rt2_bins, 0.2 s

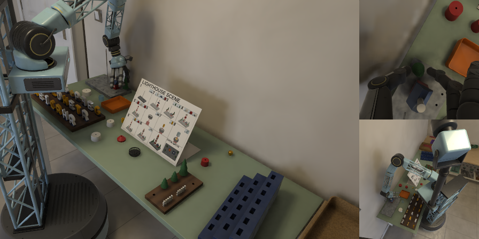R 474 491 84, 28 -22 -94, -51 -86 5, 38, tips 0 -32 176, 30 122 159, 0 30 178, -30 125 157. Base. Camera 331 -1312 951, 24 81 -54, 97 -24 8

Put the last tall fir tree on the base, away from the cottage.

0 128 118 165 129 130 124 182 128 126 128 128 128 128 128 130 128 128 128 128 128 128 128
